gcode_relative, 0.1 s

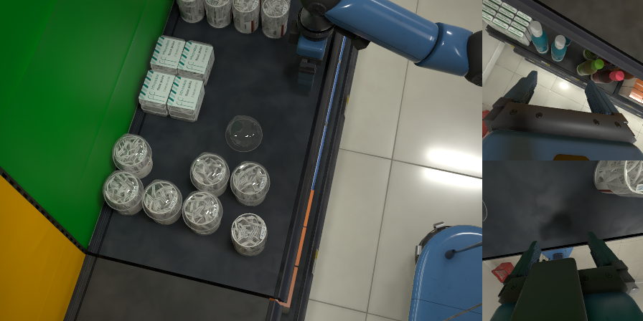R 683 -216 44, 0 0 -100, 0 -100 0, 94. L 505 649 53, 47 12 -87, 30 -95 3, 94. Camera 636 446 1101, 11 -37 -92, -97 -24 -2

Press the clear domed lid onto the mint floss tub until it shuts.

T1 G91 G1 X1.4 Y7.6 Z1.6 A1.0 B-3.3 C0.5 S90.0
